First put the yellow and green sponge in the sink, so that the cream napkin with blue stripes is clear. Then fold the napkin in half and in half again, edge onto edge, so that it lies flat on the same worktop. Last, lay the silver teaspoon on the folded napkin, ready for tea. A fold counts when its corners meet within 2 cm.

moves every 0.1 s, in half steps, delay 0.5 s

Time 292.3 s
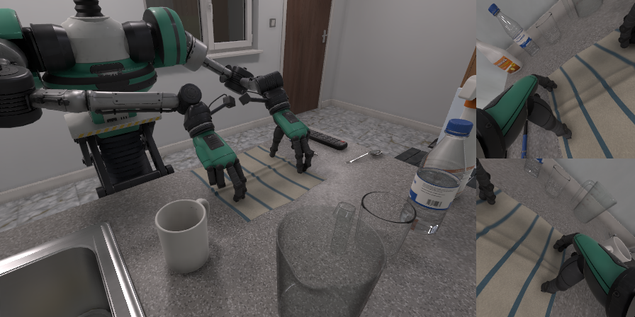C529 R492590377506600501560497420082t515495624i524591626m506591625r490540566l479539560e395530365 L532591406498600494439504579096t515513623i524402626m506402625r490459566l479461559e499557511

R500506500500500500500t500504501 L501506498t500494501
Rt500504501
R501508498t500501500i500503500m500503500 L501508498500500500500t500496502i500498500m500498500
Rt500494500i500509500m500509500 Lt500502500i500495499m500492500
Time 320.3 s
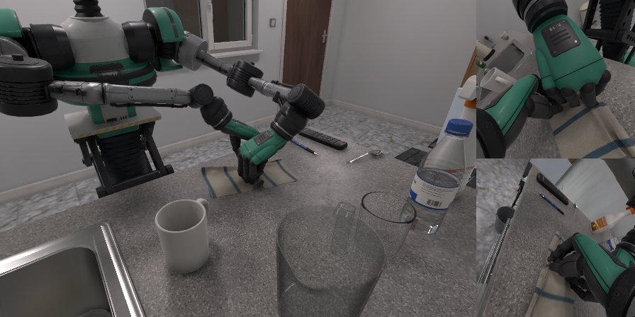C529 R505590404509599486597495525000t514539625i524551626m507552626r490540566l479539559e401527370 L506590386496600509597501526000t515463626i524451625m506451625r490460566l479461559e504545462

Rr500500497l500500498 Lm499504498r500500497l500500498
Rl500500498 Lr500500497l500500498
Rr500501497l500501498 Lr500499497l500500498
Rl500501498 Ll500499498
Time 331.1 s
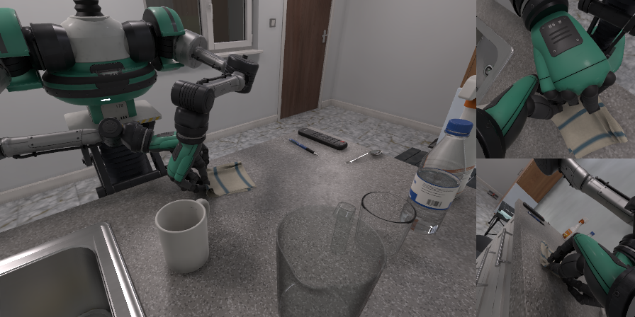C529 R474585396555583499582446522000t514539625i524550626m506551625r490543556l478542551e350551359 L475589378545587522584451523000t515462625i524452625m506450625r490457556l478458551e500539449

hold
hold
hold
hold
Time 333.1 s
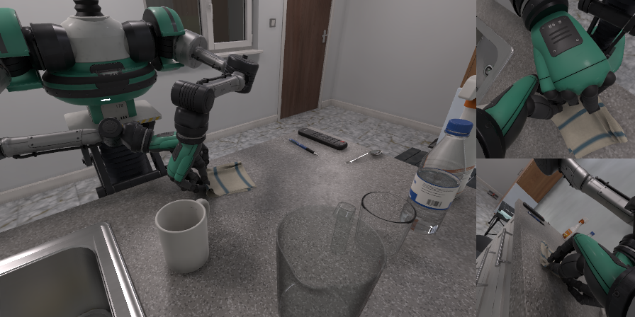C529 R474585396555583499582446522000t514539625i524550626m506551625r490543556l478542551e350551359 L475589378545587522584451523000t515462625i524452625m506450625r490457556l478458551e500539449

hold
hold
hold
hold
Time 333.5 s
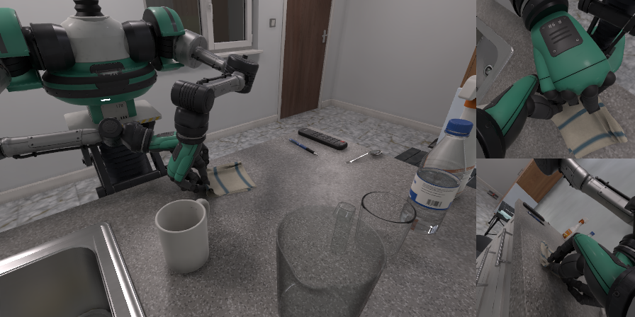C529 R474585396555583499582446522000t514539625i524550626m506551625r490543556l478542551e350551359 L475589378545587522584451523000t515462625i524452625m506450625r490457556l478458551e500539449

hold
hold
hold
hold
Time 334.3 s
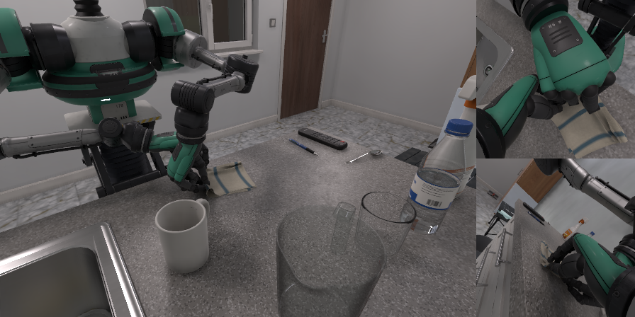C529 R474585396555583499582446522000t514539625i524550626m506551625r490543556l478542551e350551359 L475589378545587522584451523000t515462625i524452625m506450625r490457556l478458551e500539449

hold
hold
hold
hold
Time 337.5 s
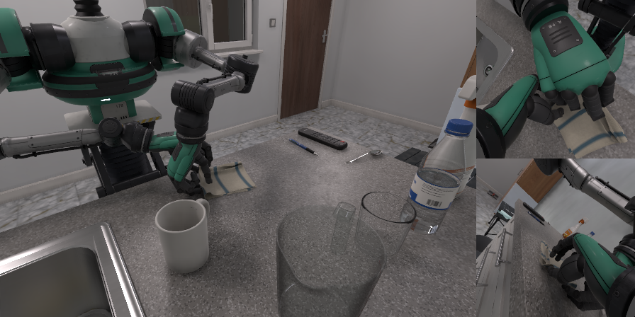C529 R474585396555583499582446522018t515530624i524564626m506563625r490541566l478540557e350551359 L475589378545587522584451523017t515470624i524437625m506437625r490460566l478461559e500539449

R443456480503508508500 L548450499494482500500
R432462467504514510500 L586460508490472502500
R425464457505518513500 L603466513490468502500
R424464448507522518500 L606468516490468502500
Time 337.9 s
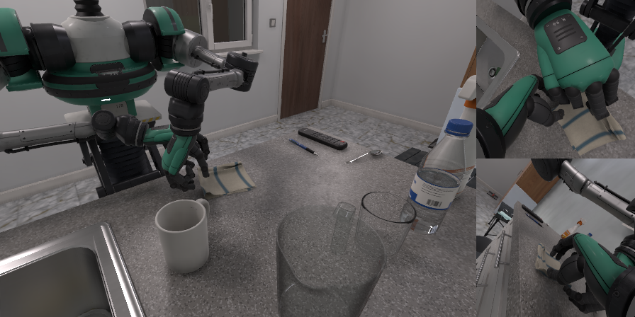C529 R470578395555583498581446522026t515526624i524567626m506567625r490541566l478540559e346547357 L473581376544587522584451523028t515475624i523431625m506431625r490459566l478461560e499536447

R427462441510528524500 L604472520488468502500e529482549
R434458435511532526500 L605476525488464502500
R438456431511536526500 L606482532487456501500
R444458433511534526500 L606488536484450502500
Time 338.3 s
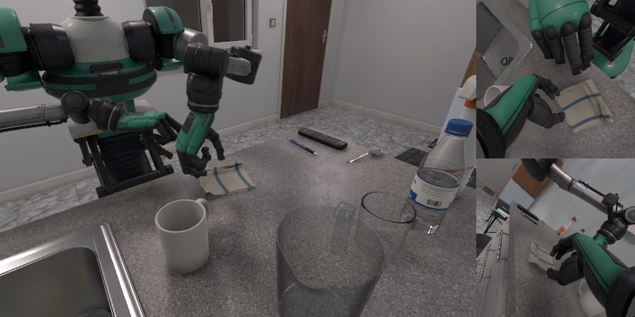C529 R456570389550587496586451513026t515526624i524567626m506567625r490541566l479539559e333538356 L488572377539589525579454541036t515479624i523428625m506428625r490459566l478461560e504532453

R452464443510530524500 L606492542481446503500
R466472457507522518500 L605494544481446503500
R481486477504512510500 L602496547482446501500
R495496491 L602498547482446501500
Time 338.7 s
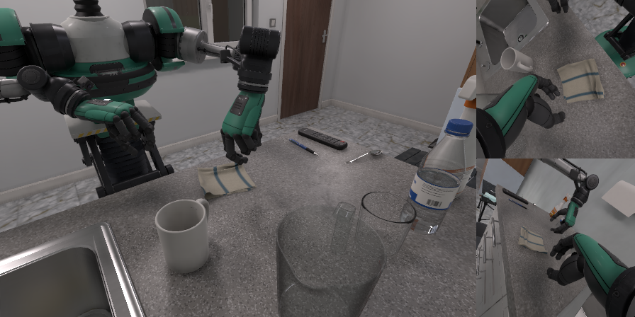C529 R441562375533594493593466489026t515526624i524567626m506567625r490541566l479539559e320526358 L510567382531591527565459564036t515479624i523428625m506428625r490459566l478461560e510530464

R501498498499500502500 L602500547482446501500e507492561
L602500547481446503500
R500500500 L601502549481446503500
L600504551484448502500
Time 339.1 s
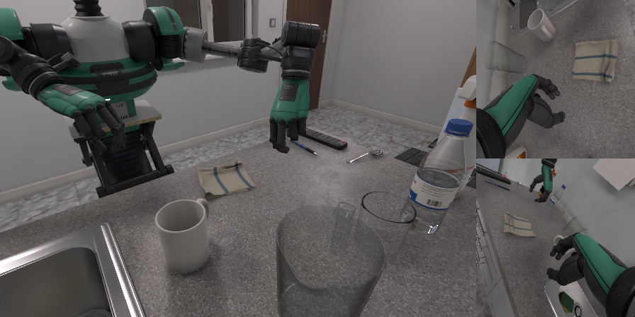C529 R433556367520598495594479472026t515526624i524567626m506567625r490541566l479539559e317522359 L531566390518595524535471589036t515479624i523428625m506428625r490459566l478461560e513530479

L598508550484454502500
L596514549487460501500
L596518549488466502500
L596520549491468501500
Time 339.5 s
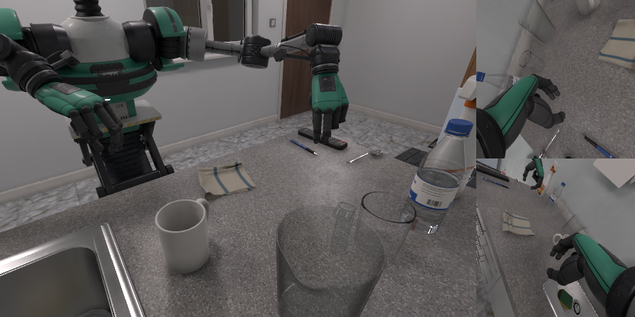C529 R434556366520598494594480473026t515526624i524567626m506567625r490541566l479539559e317522359 L553566400508598516498484599036t515479624i523428625m506428625r490459566l478461560e514529490

L596524549491470501500
L591524547489472500500
L576522541492476499500
L557516530494482500500
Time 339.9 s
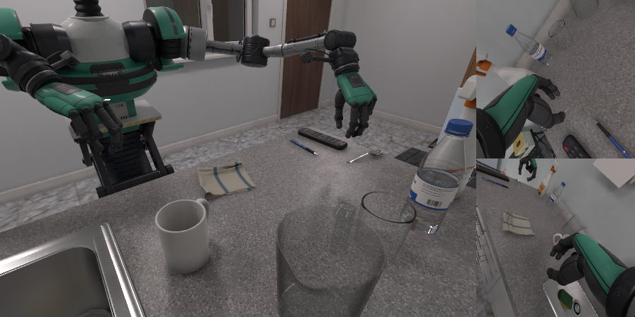C529 R433556366520598494594480473026t515526624i524567626m506567625r490541566l479539559e317522359 L573569410502600508468493594036t515479624i523428625m506428625r490459566l478461560e514530494

L529508514
hold
L501498498501500498500
hold
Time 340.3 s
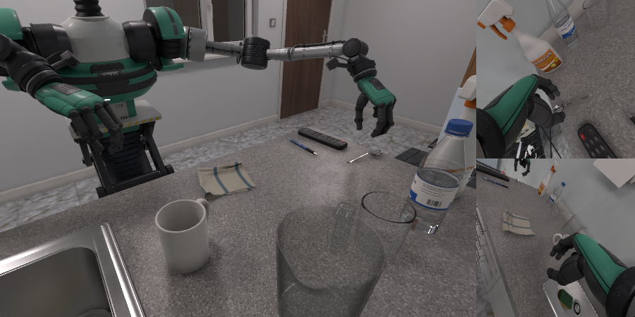C529 R434556366520598494594480472026t515526624i524567626m506567625r490541566l479539559e317522359 L592574420500600501449499586036t515479624i523428625m506428625r490459566l478461560e514530490

hold
hold
hold
L495518485500502500500
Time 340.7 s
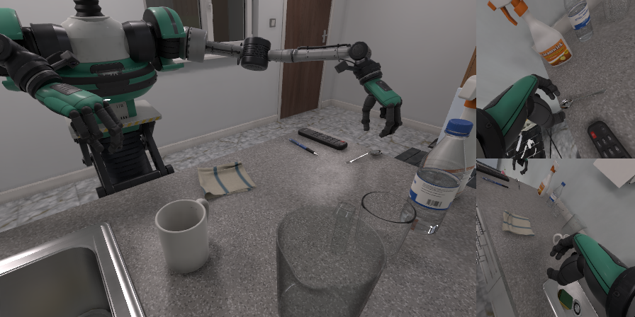C529 R433556366520598494594480472026t515526624i524567626m506567625r490541566l479539559e317522359 L596575422500600500446500584036t515479624i523428625m506428625r490459566l478461560e514530488

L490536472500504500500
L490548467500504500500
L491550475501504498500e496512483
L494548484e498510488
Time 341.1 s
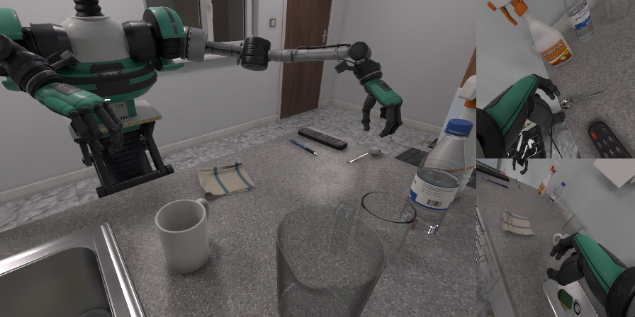C529 R433556366520598494594480472026t515526624i524567626m506567625r490541566l479539559e317522359 L596575422500600500446500584036t515479624i523428625m506428625r490459566l478461560e514530488

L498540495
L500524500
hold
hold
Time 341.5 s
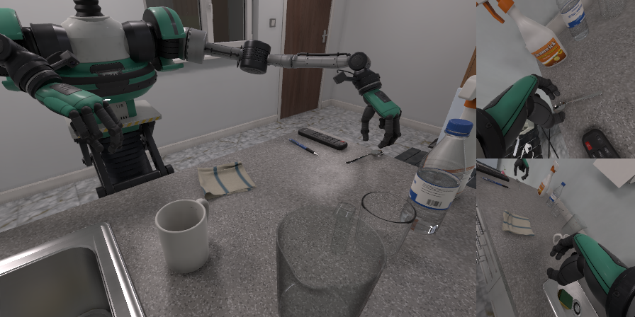C529 R433556366520598494594480472026t515526624i524567626m506567625r490541566l479539559e317522359 L594585416500600500448500586036t515479624i523428625m506428625r490459566l478461560e513533483

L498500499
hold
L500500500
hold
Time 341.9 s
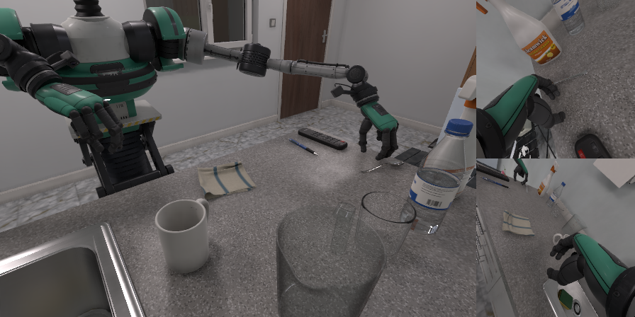C529 R434556366520598494594480473026t515526624i524567626m506567625r490541566l479539559e317522359 L594590415500600500449500586036t515479624i523428625m506428625r490459566l478461560e513535482

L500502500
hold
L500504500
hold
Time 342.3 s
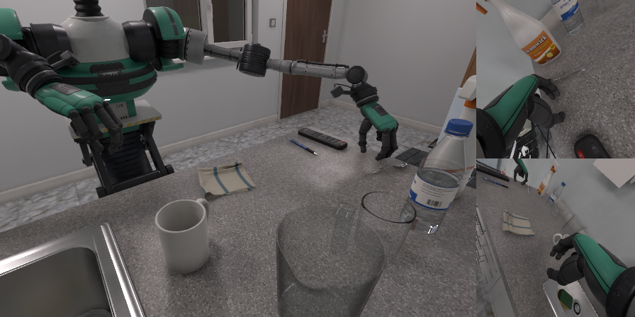C529 R433556366520598494594480473026t515526624i524567626m506567625r490541566l479539559e317522359 L593590415501600500449500586036t515479624i523428625m506428625r490459566l478461560e513535482

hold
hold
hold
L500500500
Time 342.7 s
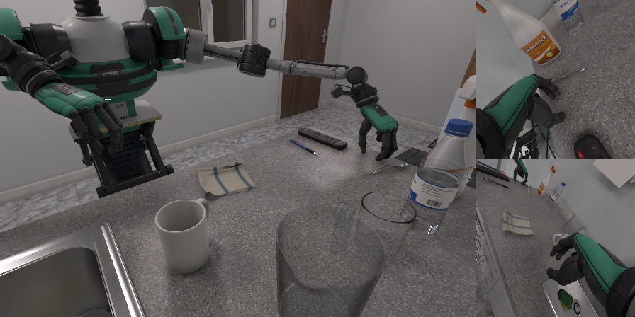C529 R433556366520598494594480472026t515526624i524567626m506567625r490541566l479539559e317522359 L594591415501600500449500586036t515479624i523428625m506428625r490459566l478461560e513535482

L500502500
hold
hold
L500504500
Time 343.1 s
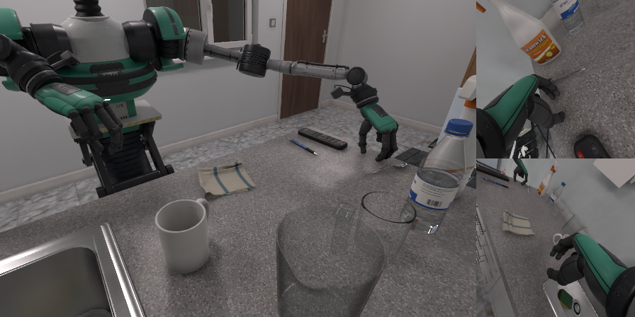C529 R433556366520598494594480472026t515526624i524567626m506567625r490541566l479539559e317522359 L594591415501600500449500586036t515479624i523428625m506428625r490459566l478461560e513535482

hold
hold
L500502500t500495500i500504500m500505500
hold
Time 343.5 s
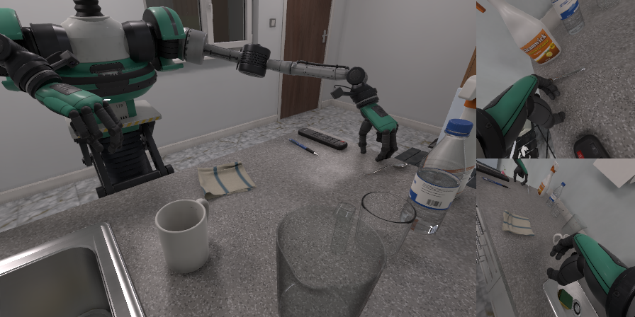C529 R433556366520598494594480473026t515526624i524567626m506567625r490541566l479539559e317522359 L594591415501600500449500586036t515479624i523428625m506428625r490459566l478461560e513535481

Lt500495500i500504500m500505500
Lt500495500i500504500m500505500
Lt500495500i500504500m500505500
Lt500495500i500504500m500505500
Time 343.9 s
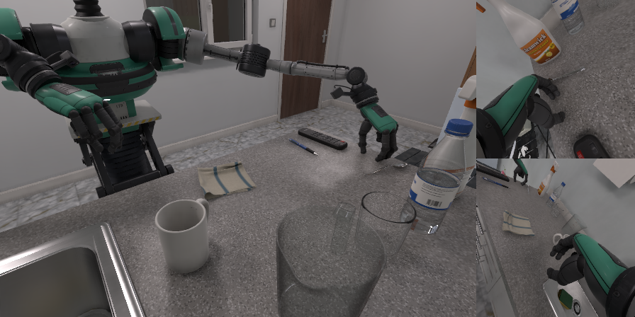C529 R433556366520598494594480473026t515526624i524567626m506567625r490541566l479539559e317522359 L593591415500600501449500586035t515479624i523428625m506429625r490459566l478461560e513535481

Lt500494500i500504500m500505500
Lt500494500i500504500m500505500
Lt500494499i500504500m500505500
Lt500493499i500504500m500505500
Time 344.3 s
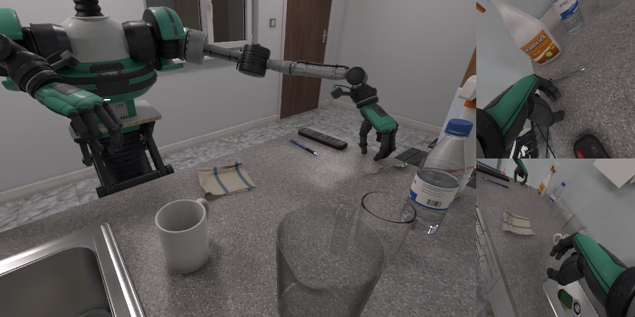C529 R433556366520598494594480473026t515526624i524567626m506567625r490541566l479539559e317522359 L593591415500600501449500586024t515474625i523434625m506436625r490459566l478461560e513535481

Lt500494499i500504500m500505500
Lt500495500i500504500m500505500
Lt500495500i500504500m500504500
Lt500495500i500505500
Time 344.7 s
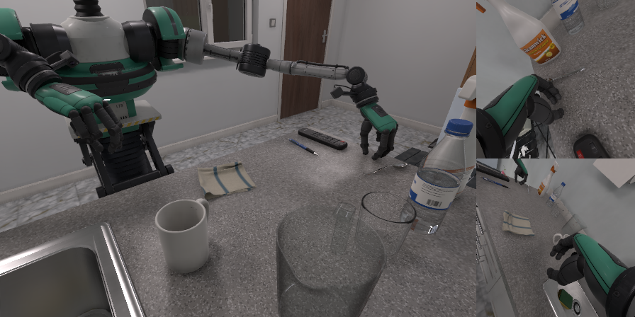C529 R433556366520598494594480473026t515526624i524567626m506567625r490541566l479539559e317522359 L593591415500600501449500586014t515470625i523439625m506442625r490459566l478461560e513535481

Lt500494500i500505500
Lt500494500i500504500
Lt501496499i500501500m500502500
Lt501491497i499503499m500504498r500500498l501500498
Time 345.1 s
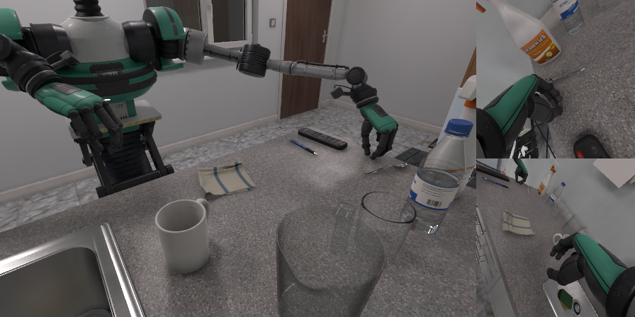C529 R433556366520598494594480472026t515526624i524567626m506567625r490541566l479539559e317522359 L593591415500600500449500586003t515465625i524444625m506448625r490459566l478461560e513535481

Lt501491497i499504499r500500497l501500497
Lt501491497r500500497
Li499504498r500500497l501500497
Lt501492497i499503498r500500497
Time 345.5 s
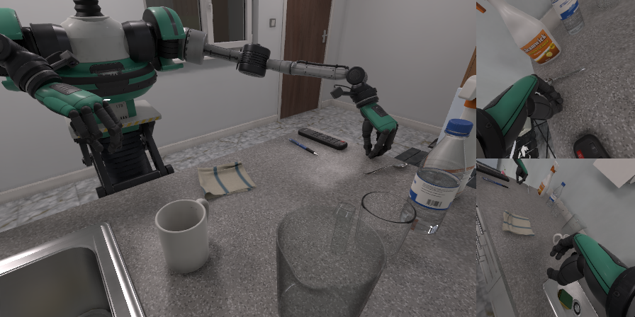C529 R433556366520598494594480473026t515526624i524567626m506567625r490541566l479539559e317522359 L593591415501600500449500586000t515460625i524449626m506449626r490459566l478461560e513535482

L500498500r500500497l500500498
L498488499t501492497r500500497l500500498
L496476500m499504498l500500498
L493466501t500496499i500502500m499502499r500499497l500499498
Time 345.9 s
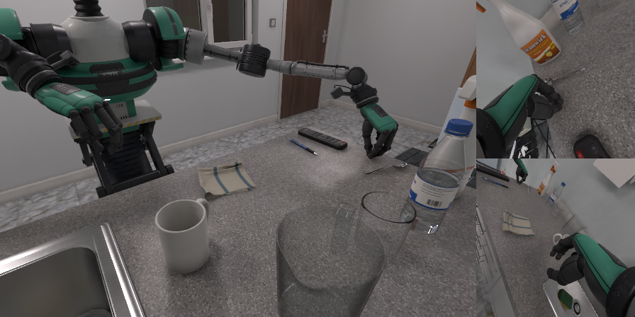C529 R433556366520598494594480472026t515526624i524567626m506567625r490541566l479539559e317522359 L593591415501600500449500586000t515458624i523450625m507450625r490460562l479461556e513535482

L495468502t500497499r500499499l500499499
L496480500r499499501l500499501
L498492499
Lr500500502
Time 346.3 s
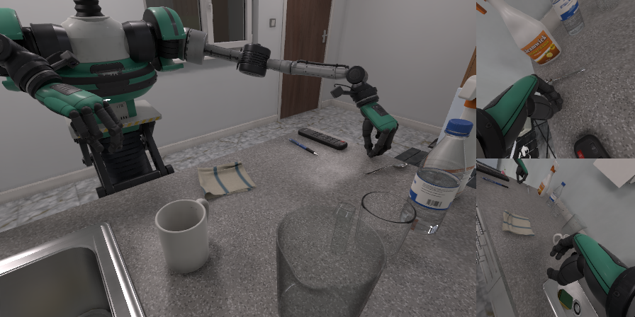C529 R434556366520598494594480472026t515526624i524567626m506567625r490541566l479539559e317522359 L593588415501600500449500586000t515458624i523449625m506450625r490460559l479461553e513534483

Ll500500501
L500498500
R500498500
Re501506498 L500496500e503504503
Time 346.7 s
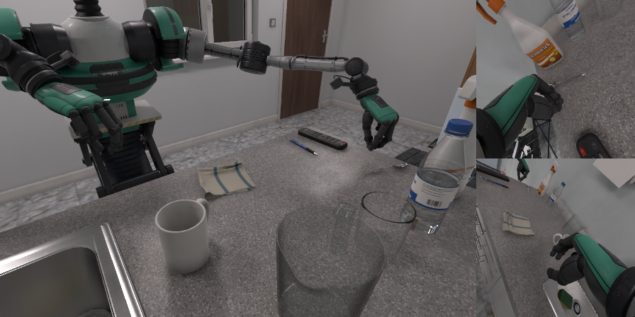C529 R433556366520598494594480473026t515526624i524567626m506567625r490541566l479539559e317522359 L592584415501600500449500586000t515459624i524450625m506450625r490459559l478460553e513533485

R500498500e502512496 Le504510506
R499498502e502518494 Le505518509
Re502518494 L500496500e506520511
Re505524493 Le506524511
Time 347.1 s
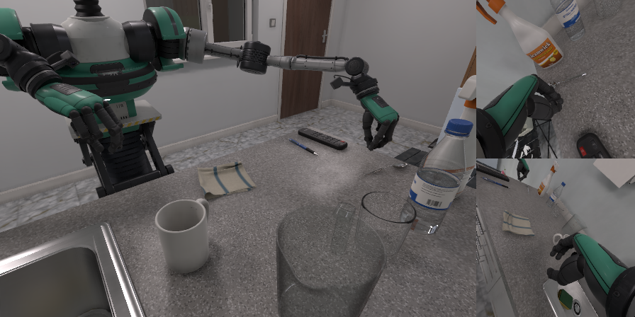C529 R433556366520598494594480472026t515526624i524567626m506567625r490541566l479539559e317522359 L592584415501600500449500586000t515459624i524450625m506450625r490459560l478460554e513533485

Re506528492 L499496502e509526510
Re508530490 Le509528510
Re509532489 Le510530508
Re510532487 Le508532506
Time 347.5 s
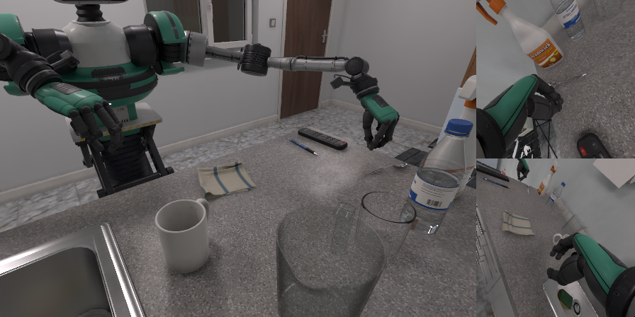C529 R434556366520598494594480473026t515526624i524567626m506567625r490541566l479539559e318525358 L592584415501600500449500586000t515459624i524450625m506450625r490459560l478460554e514536487

Re512532488 Le508532506
Re513532486 L498498499e509532504
Re514534487 Le509532504
Re515534485 Le510534502
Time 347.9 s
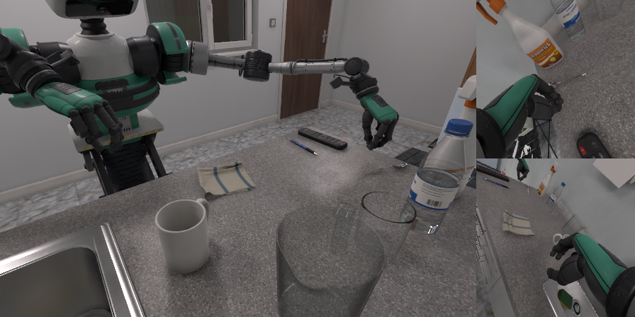C529 R433556366520598494594480472026t515526624i524567626m506567625r490541566l479539559e320531356 L592584415501600500449500586000t515459624i524450625m506450625r490459560l478460554e516542489

R497500501e518534484 Le509536499
Re515532485 L497500501e509534499
R500500500e514526487 Le507526499
Re514520488 L499500502e505520498
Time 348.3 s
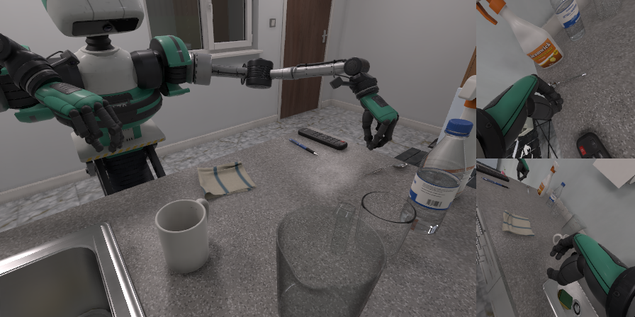C529 R434556366520598494594479472026t515526624i524567626m506567625r490541566l479539559e322538353 L592584415501600500449500586000t515459624i524450625m506450625r490459560l478460554e518549490

Re510516491 Le504518495
R500502500e507512494 L500502500e503514497
Re503504497
hold
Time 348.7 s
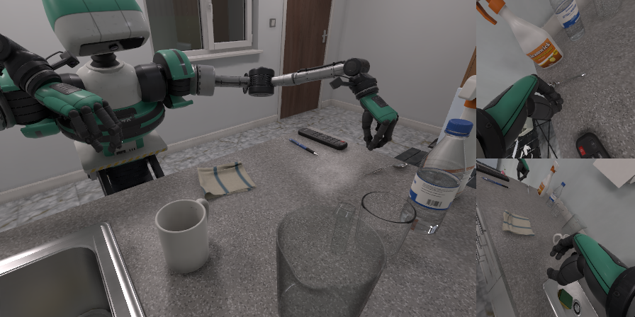C529 R433556366520598494594480472026t515526624i524567626m506567625r490541566l479539559e325545350 L592584415501600500448500586000t515459624i524450625m506450625r490459560l478460554e520556490

hold
hold
hold
hold
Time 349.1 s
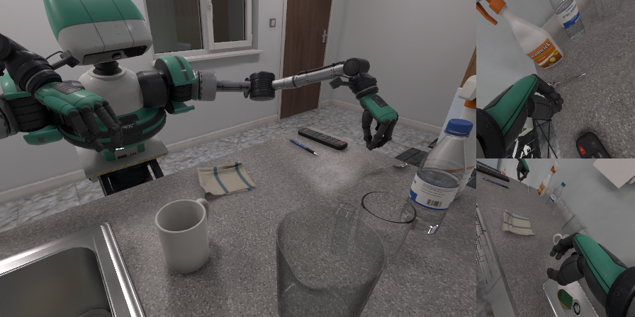C529 R434556366520598494594479472026t515526624i524567626m506567625r490541566l479539559e327547349 L592584415501600500448500586000t515459624i524450625m506450625r490459560l478460554e520559490

R500502500 L504502484500506500500t500497499i500500499m500500499r500500501l501500501
L509500469500510500500t500506500i501491501m501492500r500500502l501501502
L511500459501510498500t500516501i502484501m501483502r500502503l500501504
L512500457501510498500t500519500i500483500m500481500r500502504l500501504
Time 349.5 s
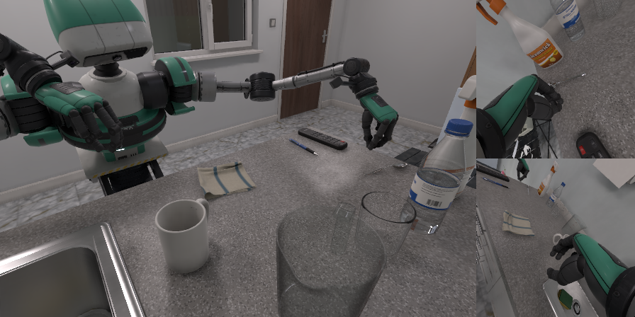C529 R433556366520598494594480472026t515526624i524567626m506567625r490541566l479539559e327547349 L592584415501600500448500586000t515459624i524450625m506450625r490459560l478460554e520559490

L513500458501510498500t500514500i499487499m500486500r500501503
L515502459502510496500i499492499
L513504464500508496500r500499501
L510506472499504497500r500499501
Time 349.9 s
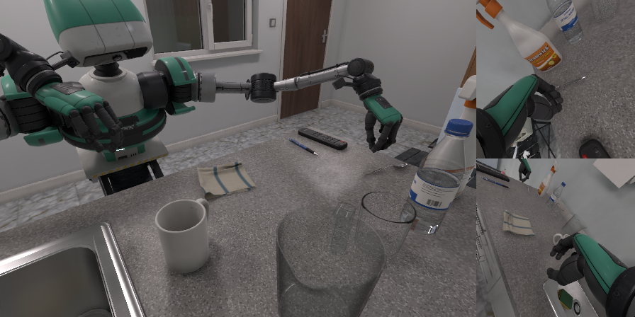C529 R434556366520598494594480472026t515526624i524567626m506567625r490541566l479539559e327547349 L594584410501600500453500588008t515465624i525441626m507442626r490460562l479460557e521559482

L509508478
L509510480
L508510482
L507510483
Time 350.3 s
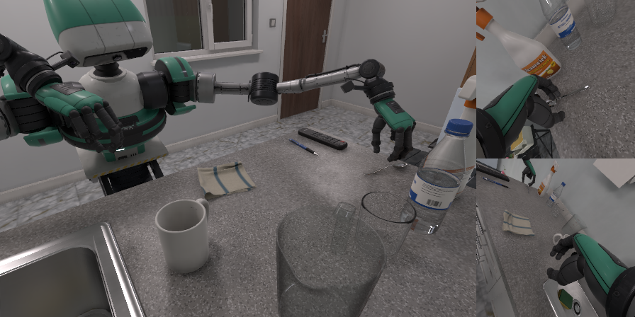C529 R433556366520598494594480472026t515526624i524567626m506567625r490541566l479539559e327547349 L597584401502600501460500591035t515478624i524428625m507428625r490460565l479461559e521556470

L504506491
hold
hold
hold
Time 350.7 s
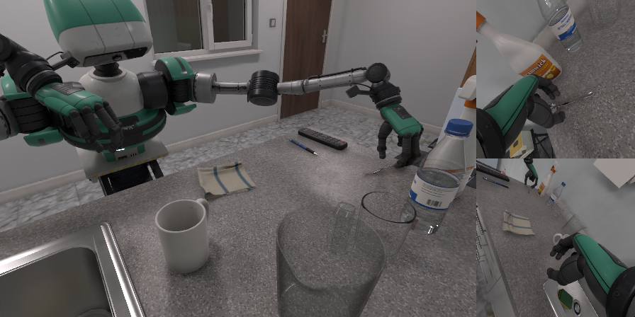C529 R433556366520598494594480472026t515526624i524567626m506567625r490541566l479539559e327547349 L598586397503600501460501592036t515479624i524428625m507428625r490460566l479461559e519553462

hold
hold
L500508500
L504516502
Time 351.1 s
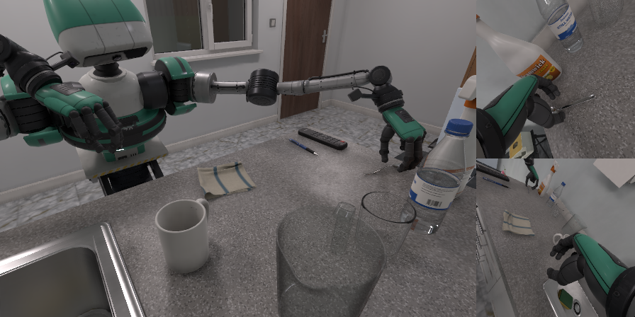C529 R434556366520598494594480472026t515526624i524567626m506567625r490541566l479539559e327547349 L599587396503600501460501592036t515479624i524428625m507428625r490460566l479461559e519552459

L504520502
L504516502
L504510502
hold
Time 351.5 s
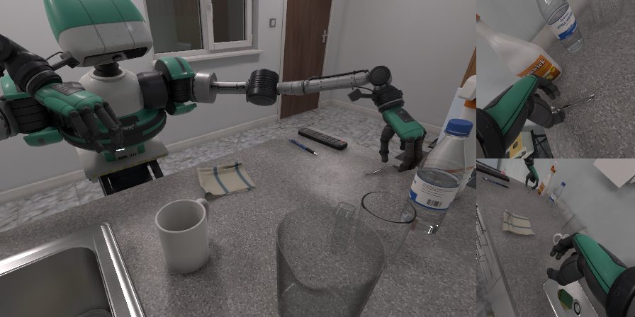C529 R433556366520598495594480472026t515526624i524567626m506567625r490541566l479539559e327547349 L599588396503600501460501592036t515479624i524428625m507428625r490460566l479461559e519552459

hold
hold
hold
hold
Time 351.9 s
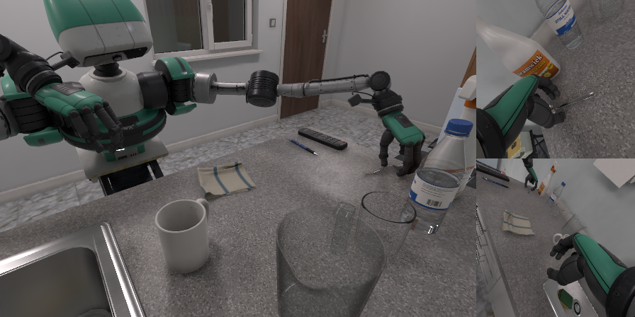C529 R433556366520598494594479472026t515526624i524567626m506567625r490541566l479539559e327547349 L600590396503600501460501592036t515479624i524428625m507428625r490460566l479461559e518552458

hold
L502504501t499500500
hold
hold
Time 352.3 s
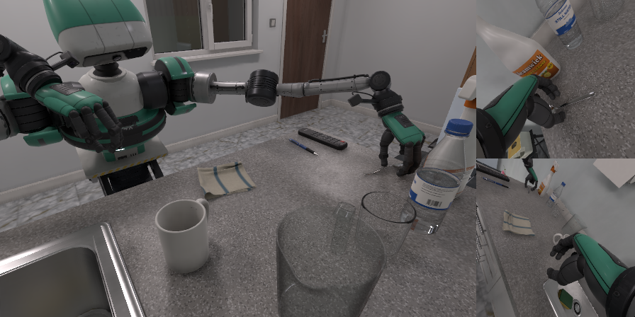C529 R433556366520598494594480472026t515526624i524567626m506567625r490541566l479539559e327547349 L600590396503600501460501592036t515479624i524428625m507428625r490460566l479461559e518552458

Lt499495500i500504501m500505500
hold
Li500505500m500506500
Lt500495500i500507500m500506500
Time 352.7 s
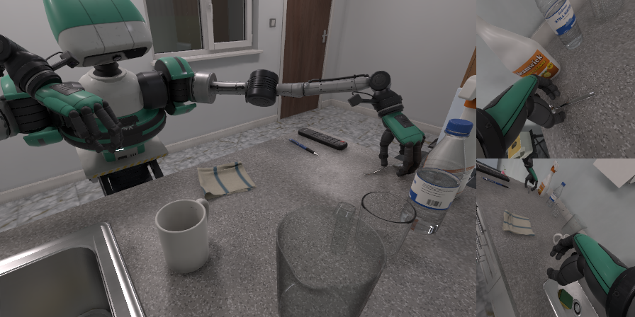C529 R433556366520598495594480472026t515526624i524567626m506567625r490541566l479539559e327547349 L600590396503600501460500592036t515479624i524428625m507428625r490460566l479461559e518552458

Lt500495500i500506500m500506500
Lt500494500i500506500m500506500
L501504498t500493500i500507500m500506500
Lt500493500i500506500m500506500
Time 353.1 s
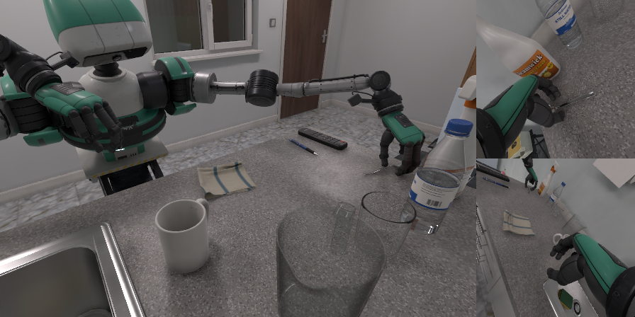C529 R433556366520598494594479472026t515526624i524567626m506567625r490541566l479539559e327547349 L600590396503600501460500592029t515476625i524432626m507433626r490460566l479461559e518552458

Lt500493499i500507499m500506499
L502504501t500492499i500507499m500506499
Lt500492499m500505500
hold
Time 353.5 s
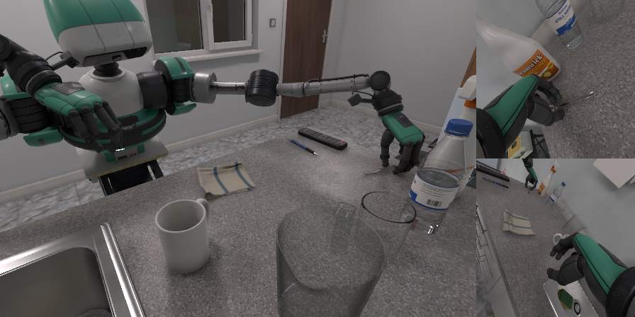C529 R433556366520598494594479472026t515526624i524567626m506567625r490541566l479539559e327547349 L600590396503600501460500592017t515473625i524440626m507441626r490460566l479461559e518552458

Lt500497499i499501500m499500500
Lt501493498i498503499m499502498r500500498l500500499
Lt501491497i498504498m499503497r500500497l501500497
hold
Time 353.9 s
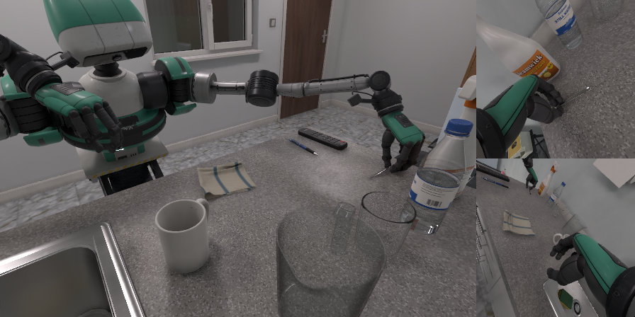C529 R433556366520598494594480472026t515526624i524567626m506567625r490541566l479539559e327547349 L600590396503600501460500592004t515466625i524448625m507448625r490460566l479461559e518553458

Lt501491498i499504499m500503499r500500497l501499497
Lt501492498r500500497
Lr500500497l500500498
Lt501495498i500503499m500502499r500500497l500500498
